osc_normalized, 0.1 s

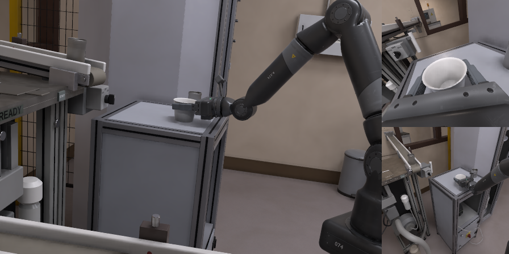R 226 -672 1015, 50 -86 -11, -86 -50 1, 82. Camera 1055 442 1288, -60 -76 -24, -80 60 10

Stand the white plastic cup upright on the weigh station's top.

[0.000, 0.000, 0.000, 0.000, 0.000, 0.000, -1.00]
